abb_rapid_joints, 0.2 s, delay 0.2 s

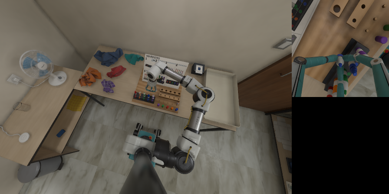R joints 103 13 -96 84 -82 87 66, 522 85 125, 0 0 -100, -100 -7 0, 11, tips 0 -13 198, 10 6 199, -10 6 199. Torso joints 279. Base. Camera 116 13 998, 34 11 -93, 29 -96 0
MoveAbsJ [103.2,13.3,-95.8,83.9,-82.5,86.7,65.9], vmax, fine, tool0;
g_MoveTo 11.4;
Set_thumb [0.0,-12.8,198.2];
Set_index [9.5,6.1,198.8];
Set_middle [-10.4,6.4,198.6];
Set_torso [279.2];
Set_base [0.0,0.0,0.0];

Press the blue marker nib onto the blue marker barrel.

MoveAbsJ [106.2,13.0,-95.0,90.8,-79.7,87.2,74.3], vmax, fine, tool0;
g_MoveTo 6.1;
Set_thumb [0.0,4.3,192.2];
Set_index [-10.9,-8.0,189.6];
Set_middle [9.2,-6.9,189.2];
Set_base [0.0,0.1,0.0];
